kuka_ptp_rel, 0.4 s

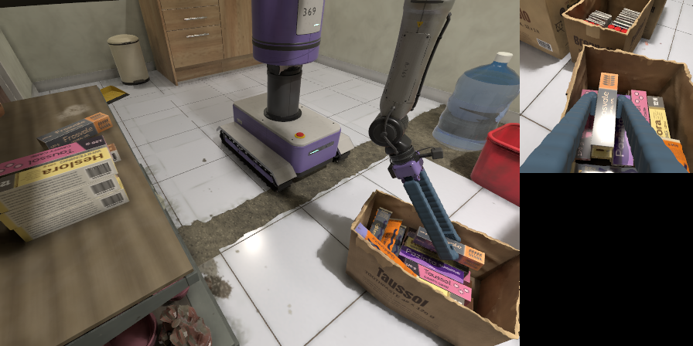R joints 14 97 81 -34 -39 1, 877 -60 170, 61 21 -77, 33 -94 0, 42. Torso joints 15. Camera 936 -778 825, -64 43 -63, 57 82 -1

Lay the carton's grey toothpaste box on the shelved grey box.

PTP_REL {A1 0.40, A2 -5.89, A3 7.13, A4 0.46, A5 -1.02, A6 -1.11}
GRIP(33.6)
